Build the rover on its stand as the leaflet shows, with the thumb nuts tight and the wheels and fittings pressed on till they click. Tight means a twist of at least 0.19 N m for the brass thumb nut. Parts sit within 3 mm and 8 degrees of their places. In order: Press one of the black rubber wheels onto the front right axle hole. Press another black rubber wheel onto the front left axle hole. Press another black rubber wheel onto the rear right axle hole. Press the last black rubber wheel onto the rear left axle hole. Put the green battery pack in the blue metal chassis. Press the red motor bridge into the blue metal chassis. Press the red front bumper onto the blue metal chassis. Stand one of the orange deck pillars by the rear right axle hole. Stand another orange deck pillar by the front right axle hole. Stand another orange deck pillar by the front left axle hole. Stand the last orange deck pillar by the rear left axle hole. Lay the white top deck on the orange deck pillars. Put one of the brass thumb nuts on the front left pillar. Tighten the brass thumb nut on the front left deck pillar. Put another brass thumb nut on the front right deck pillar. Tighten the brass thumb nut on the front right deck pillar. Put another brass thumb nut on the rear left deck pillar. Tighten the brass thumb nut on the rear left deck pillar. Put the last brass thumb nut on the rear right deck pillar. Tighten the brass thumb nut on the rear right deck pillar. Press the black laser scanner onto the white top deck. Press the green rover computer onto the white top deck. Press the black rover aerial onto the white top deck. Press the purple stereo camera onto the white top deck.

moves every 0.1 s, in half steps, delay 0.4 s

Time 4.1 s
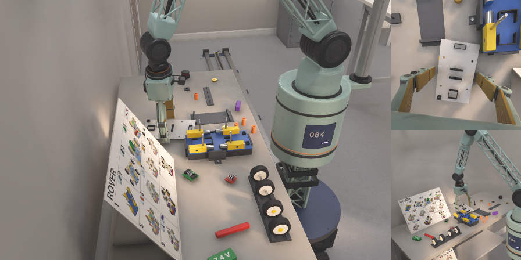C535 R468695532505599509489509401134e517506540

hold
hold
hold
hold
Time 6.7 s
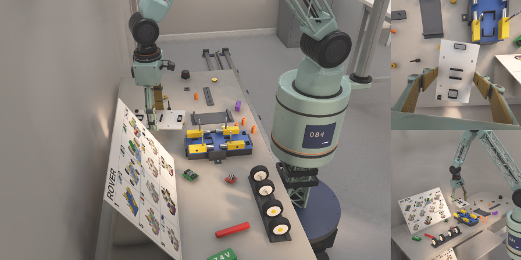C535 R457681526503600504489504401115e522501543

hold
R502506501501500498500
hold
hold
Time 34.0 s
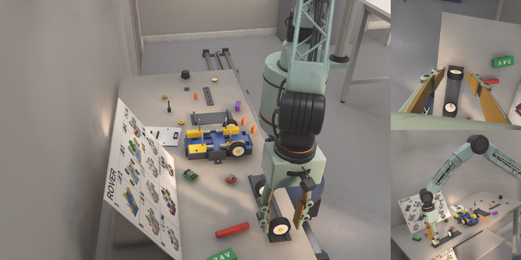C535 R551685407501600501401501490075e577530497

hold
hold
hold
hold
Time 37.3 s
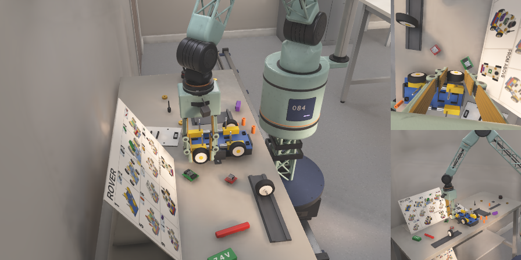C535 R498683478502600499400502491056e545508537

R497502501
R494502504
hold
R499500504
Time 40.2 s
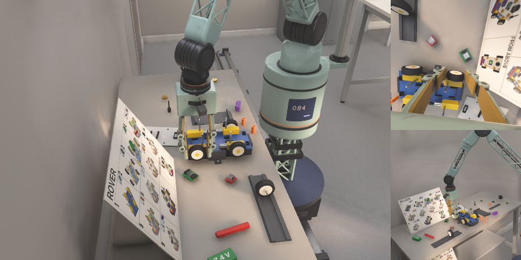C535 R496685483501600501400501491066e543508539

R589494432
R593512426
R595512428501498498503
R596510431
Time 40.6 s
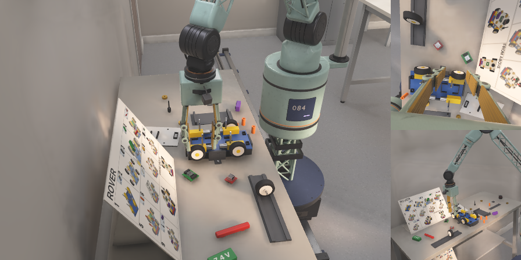C535 R501673480500600500400500491070e551501542

R595510433
R593514434
R587522438
R572530450
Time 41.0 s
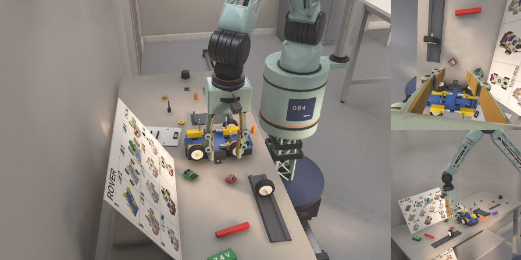C535 R518673467500600501400500491072e561502533

R549530465497500497505
R525518484
R508508496
R500500500497500497497
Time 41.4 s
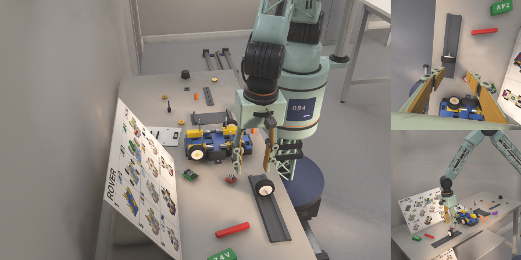C535 R540676451500600502400500490073e572505524

hold
hold
hold
hold
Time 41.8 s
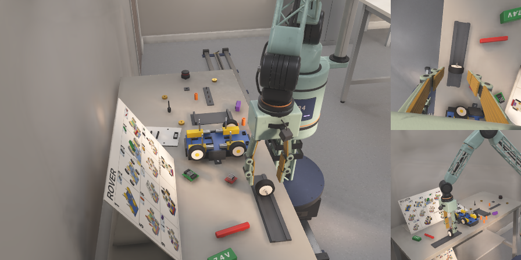C535 R547680447500600501400500490078e575508519

hold
R499516502
R499532502
R500536500
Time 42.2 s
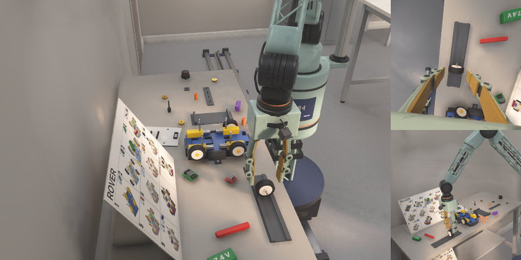C535 R546680447501600500400501490075e574508520

R501526498
R501516498
R500508500
hold
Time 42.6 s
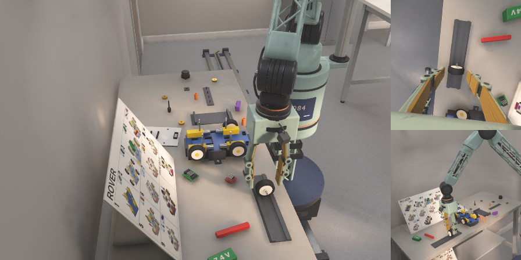C535 R546685447501600501400501490075e573510518

R500498500500500500469
hold
hold
hold
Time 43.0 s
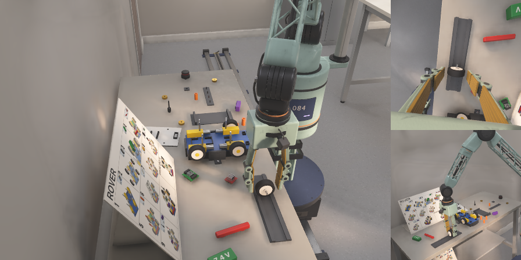C535 R546688447501600501400501490075e573512516

hold
hold
hold
hold
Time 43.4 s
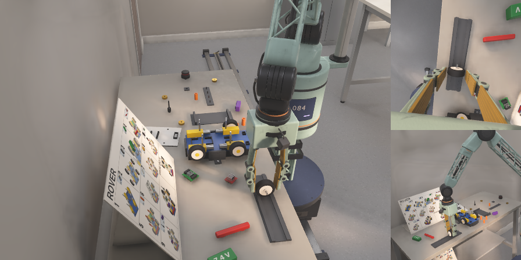C535 R546688447501600501400501490058e573512516

R502478501
R502462501
R501468503
R498490499
hold
R500500500
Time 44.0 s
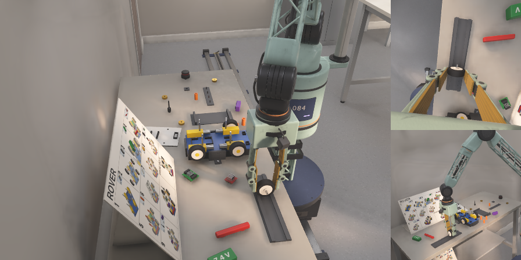C535 R547686447501600501400501490056e573511517

hold
hold
hold
R502500501
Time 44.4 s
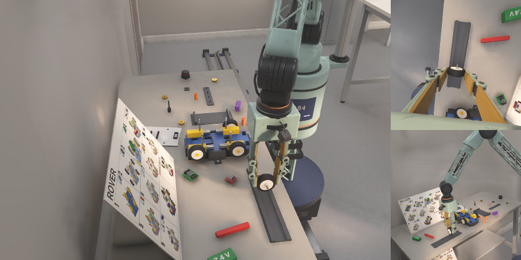C535 R547682447501600501400501490056e574509519

hold
hold
hold
R484490520
R470480542
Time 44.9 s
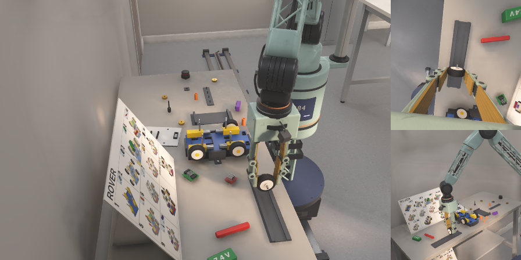C535 R547682447501600501400501490056e574509519

R452468567498500499500
R444464584
R436460592
R435460591
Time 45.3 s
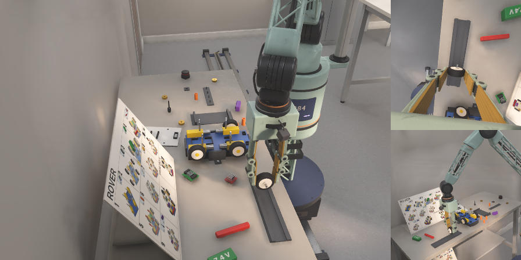C535 R546682448501600501400501490056e574508520

R433462588
R434462587
R436460587
R436460592
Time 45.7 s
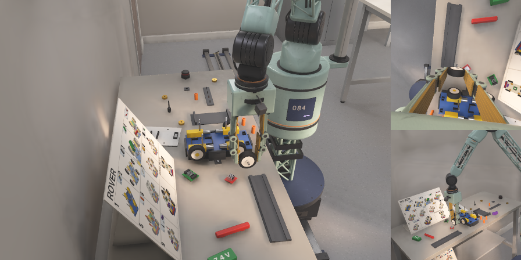C535 R533673467502600498401502490056e568500534

R433458595
R435464595
R434472597
R432480597
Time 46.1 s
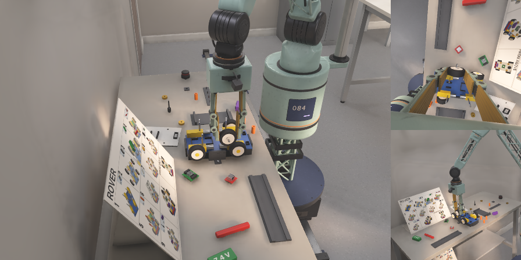C535 R519665486502600498401502490056e563493549

R429490600
R432504597
R447540574
R463578548
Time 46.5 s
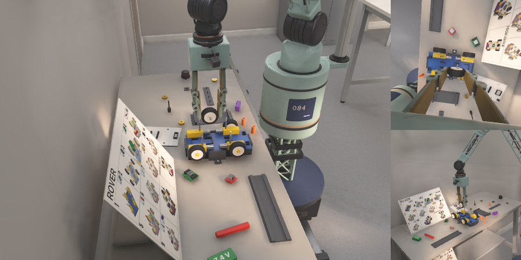C535 R505658506502600498401502490056e560487564

R482602521
R496604505
R501586498
R503562499
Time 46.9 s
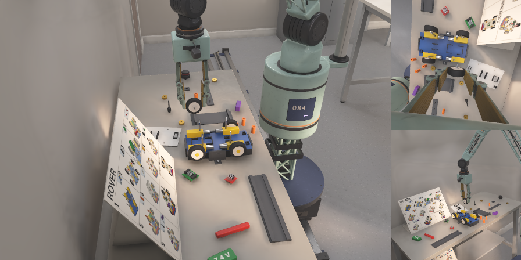C535 R493660523503600498401503490056e552487573

R503530499
R501510498
hold
hold
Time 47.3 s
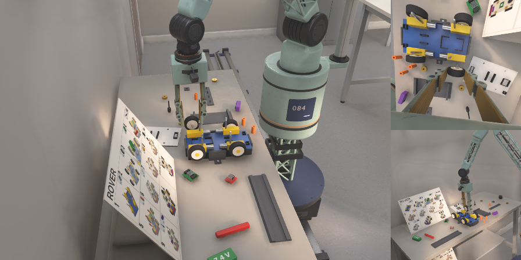C535 R491682526502600501401502490056e540496564

R501502496500502500500
R502502490
R503502486500502500500
R502500484
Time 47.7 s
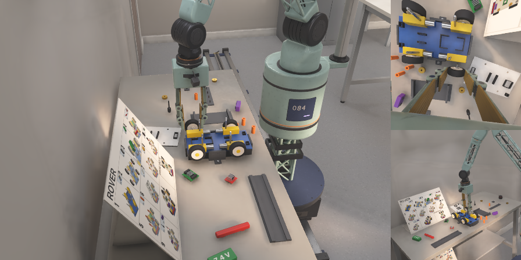C535 R491685526501600500401501490056e538498562

hold
hold
R501502498
hold
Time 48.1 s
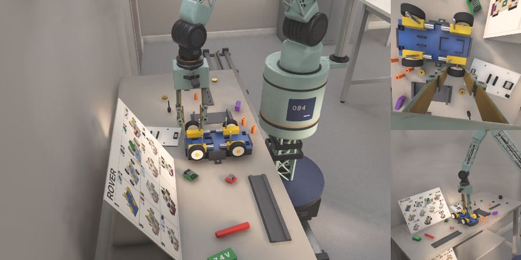C535 R492685524501600500400501491056e538498561

R501500498
R502500494
R502500490
R503500486
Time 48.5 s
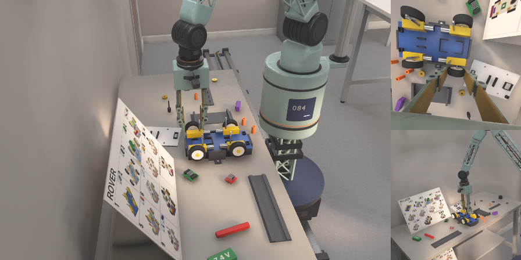C535 R492685523501600500400501492056e538498560

R503500486
R503500491
hold
hold
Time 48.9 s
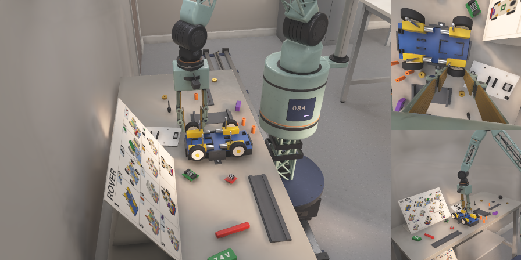C535 R492685521501600500400501492056e538499560

R503500499
R501500503498500499514
R503500503498500499510
hold
R502500501
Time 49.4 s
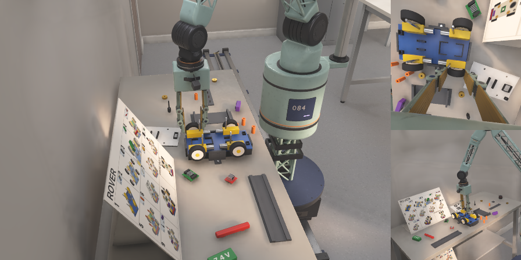C535 R492685521501600501400501491056e539499559

hold
hold
hold
hold
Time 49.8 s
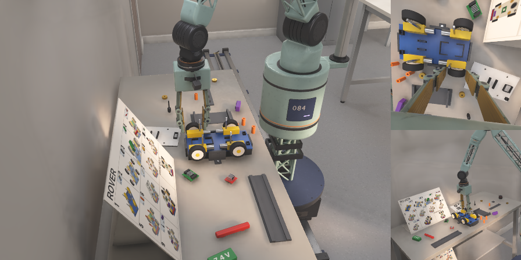C535 R493685521501600500400501491066e539499559

R500474500
R498444499
R499412497
R500404487500498500505
R507428447503496499500
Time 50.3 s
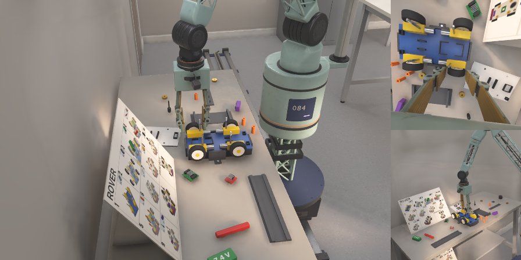C535 R492685521501600500400501491066e538499559

R511468406503494499504
R512506381503492499500
R514518381500490500500
R513522379498490499500
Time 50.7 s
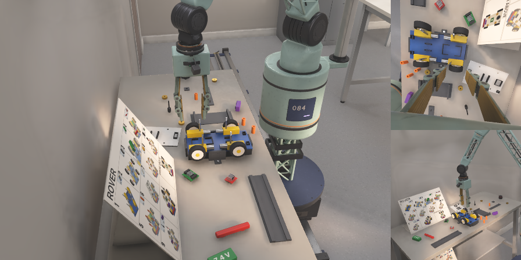C535 R492669520501600499400501491066e548491567

R514520380496490499504
R517520378496490499500
R519522379496490500506
R519524379496490500500
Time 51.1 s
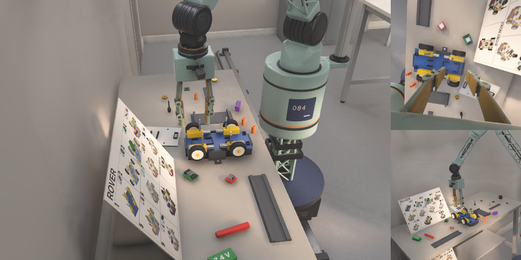C535 R495665501501600501401501486070e550495555

R521522380496490500500
R520520375496490500500
R521520373494490500504
R521520378494490500500
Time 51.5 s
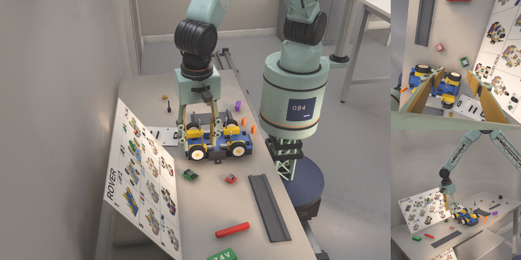C535 R498669476501600502402502479076e550504539

R520522377496490500500
R518522377496490500500
R513524377496490500504
R512528381494490500500
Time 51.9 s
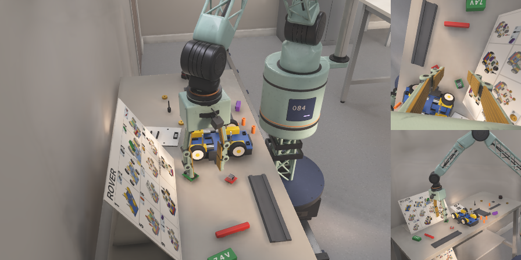C535 R503673447501600503404502472080e551515523

R514530381493490502500
R516528382493492502500
R517524385495492502503
R516520406496492500500
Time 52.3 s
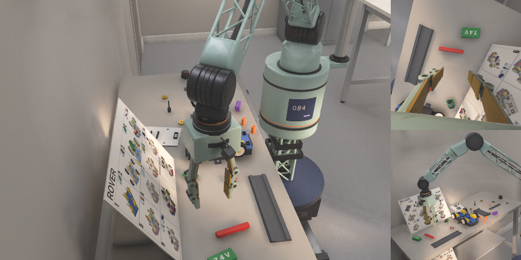C535 R506677422501600503406503465084e552529507

R513516430496494500500
R506510462
hold
hold
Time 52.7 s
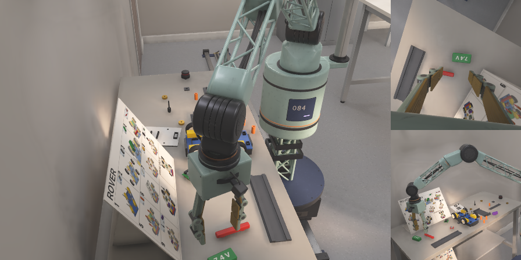C535 R509682397501600503409502459087e554548493

R500500500496500500500
hold
R500500500
R500502500
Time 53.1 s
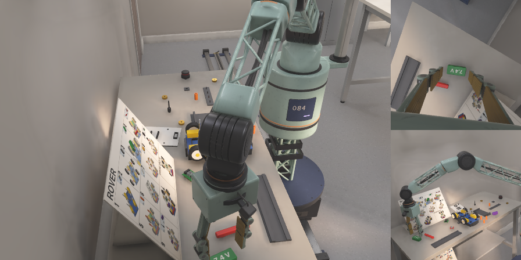C535 R511684388501600503410502456087e555556487

R499516497
R498530495
R497538497
R499532497
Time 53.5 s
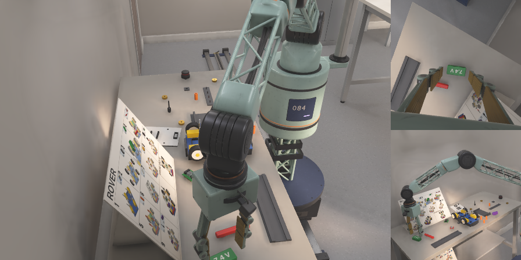C535 R511684388501600501410501456087e555555488

R501516498
R500506500
hold
R500500500498500499469
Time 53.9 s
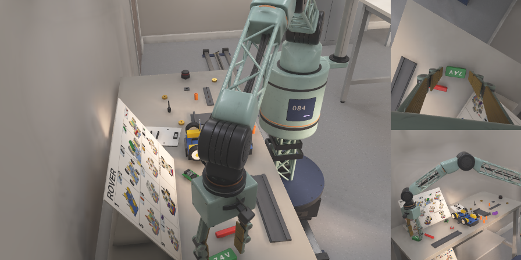C535 R511690387501600501410502456087e554558486

hold
hold
hold
hold
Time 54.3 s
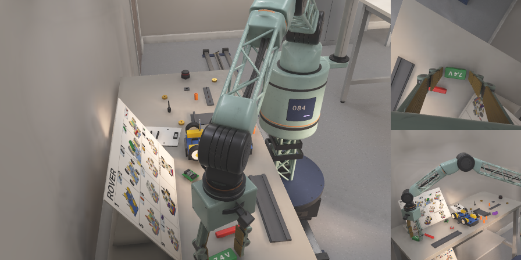C535 R511692387501600501410501456087e554559486

hold
hold
hold
R500480500
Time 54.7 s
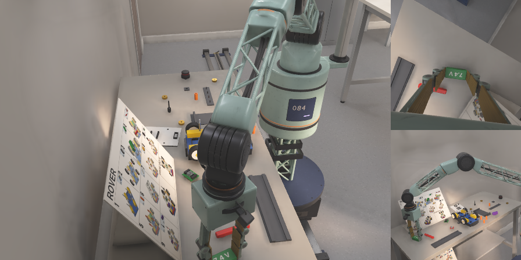C535 R511692387501600500410501456069e554559486

R501462503
R501464503
R500486500502500501500
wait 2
R498490523500502500500
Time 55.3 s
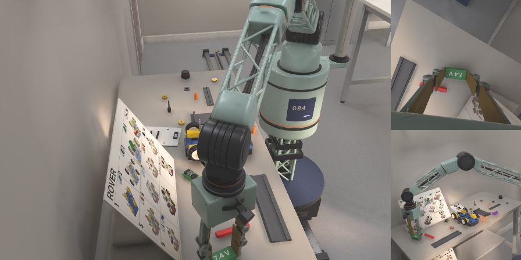C535 R511688387501600500410501456069e554557487

R497480550498504499500
R494470581498506499500
R492468597500508500500
R492470610503510499500
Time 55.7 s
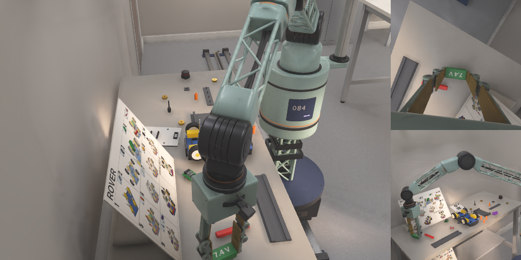C535 R511686387501600501410501456069e554557487

R490470614505512498500
R489472615505510498500
R488470615507510498500
R488470613507510498500
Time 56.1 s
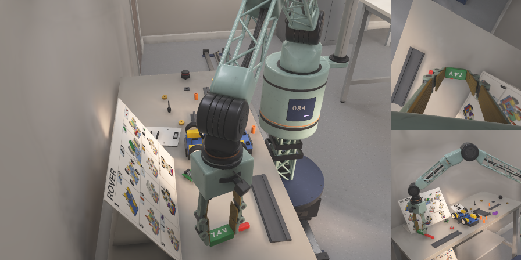C535 R510683399500600499409500459069e554540497

R489470611507510498500
R487472610505510498500
R486472612505510498500
R486474612505510498500
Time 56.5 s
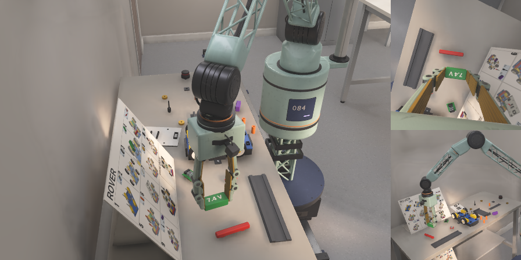C535 R508676427500600498405500467069e554522513

R490474614507510498500
R491472612506510500500
R489470611504510500500
R488474615504510500500
